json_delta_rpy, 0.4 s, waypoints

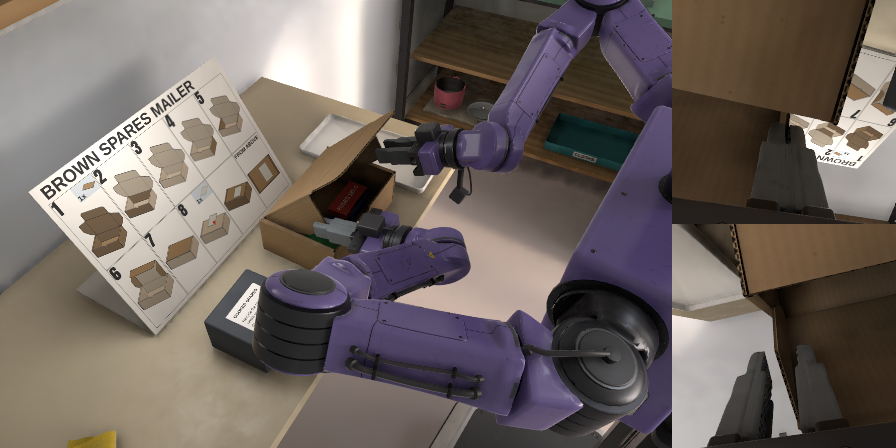R 509 -91 135, 91 9 -40, -8 100 3, 22. L 504 117 112, 98 15 -16, -16 98 -6, 2. Base. Camera 105 604 794, 41 -54 -73, -81 -59 -2

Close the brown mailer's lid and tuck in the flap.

{"right": {"position": {"x": -9.5, "y": -20.6, "z": 29.4}, "rotation": {"roll": -10.6, "pitch": 11.6, "yaw": 9.6}, "grip": 0.28}, "left": {"position": {"x": -0.1, "y": -0.2, "z": 0.3}, "rotation": {"roll": 0.1, "pitch": -0.3, "yaw": 0.1}, "grip": 0.00}, "base": {"forward": -0.1, "left": 0.0, "turn_left": 0.0}}
